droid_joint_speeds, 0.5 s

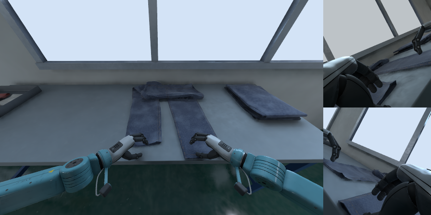R joints 10 62 -27 132 36 -16 31, 444 -147 30, 30 55 -78, 73 39 56, 37, tips 15 21 124, 21 72 125, 4 72 126. L joints 43 61 -67 134 -11 -27 81, 441 83 30, 30 -55 -78, -73 39 -56, 37, tips 15 -21 124, 21 -73 125, 4 -73 125. Torso joints 202. Base. Head 0 40. Camera 199 0 464, 77 0 -64, 0 -100 0

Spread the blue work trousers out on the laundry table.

[0.17, -0.04, 0.04, 0.10, 0.02, -0.44, 0.09, 0.69, 0.000, 0.014, -0.002, 0.000, -0.009, -0.002, 0.000, -0.006, -0.002, 0.38, -0.04, -0.18, 0.06, 0.45, -0.33, -0.21, 0.69, -0.001, -0.011, -0.003, 0.000, 0.008, -0.002, 0.000, 0.005, -0.002, 0.000, 0.000, 0.000, 0.000, 0.00, 0.00]
